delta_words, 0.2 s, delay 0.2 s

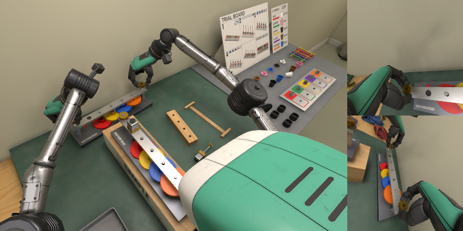R -89 513 613, 0 100 0, -99 0 -12, 19, tips 15 28 124, 24 62 126, 6 63 125, -10 43 56, -22 42 51. L -294 514 408, 0 100 0, 97 0 -26, 19, tips 15 -29 124, 24 -65 125, 6 -63 125, -10 -43 56, -22 -42 51. Base. Camera 621, 6 75 66, 100 -8 0

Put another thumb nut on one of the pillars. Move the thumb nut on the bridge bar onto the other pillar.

R down 1 away 1 close 15t502516495i498491497m500494498r500500500l500500500 L down 1 close 15t501485495i498508498m500507497r500500500l501501501 B500500500
